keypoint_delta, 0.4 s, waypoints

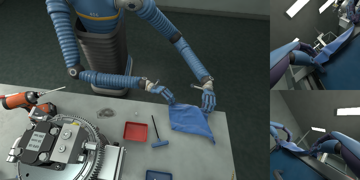R 243 826 354, 67 27 -69, 19 -96 -20, 0, tips 13 37 144, 20 47 143, 6 47 144, -10 42 137. L 441 856 310, -27 36 -89, 11 93 34, 50, tips 15 -9 144, 22 -74 142, 6 -74 142, -11 -75 137. Camera 837, 1 88 47, 100 -1 0

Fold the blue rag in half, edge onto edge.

R500500500t504531494i499484491m499488494r500501500 L499493500500497499501505502t500500500m500500500
